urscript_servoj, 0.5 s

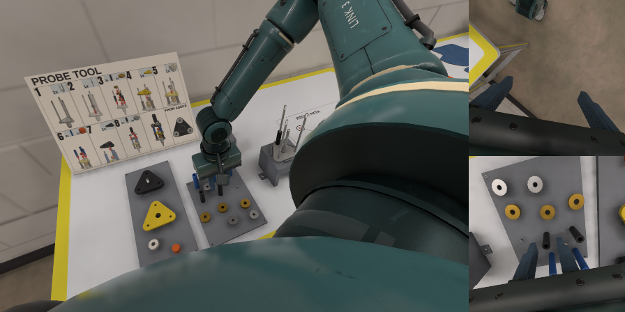R joints -62 138 23 120 85 -39 87, 356 -265 868, 0 0 -100, 34 94 0, 32. L joints 87 96 -94 136 -94 85 -123, 278 361 982, 0 -1 -100, -29 96 0, 110. Torso joints 442. Base. Head -45 49. Camera 85 -55 1367, 47 -47 -75, -70 -71 0
servoj([-1.0857, 2.4096, 0.3936, 2.0983, 1.4908, -0.6845, 1.5268]) # right
rq_move(181) # right
servoj([1.5258, 1.6778, -1.6373, 2.3765, -1.6441, 1.4869, -2.1460]) # left
rq_move(0) # left
set_torso([0.442])
set_base([0.000, 0.000, 0.0000])
set_head([-0.7806, 0.8484])

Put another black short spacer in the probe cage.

servoj([-1.1365, 2.4246, 0.3956, 2.0726, 1.4498, -0.6583, 1.5571]) # right
